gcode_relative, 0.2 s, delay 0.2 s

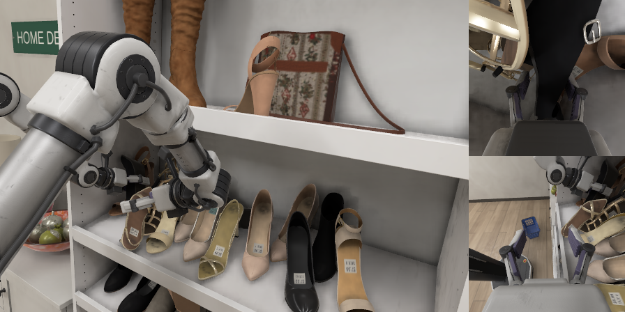R 543 -67 1330, 0 92 -39, 100 0 0, 77. L 779 198 1245, 92 -3 -39, -20 83 -52, 63. Camera 43 -607 1630, 84 49 -24, 52 -85 7

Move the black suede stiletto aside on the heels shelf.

T1 G91 G1 X-0.1 Y-0.6 Z0.0
T2 G91 G1 X0.1 Y-1.0 Z0.5 A-0.3 B-0.1 C0.0 S19.2
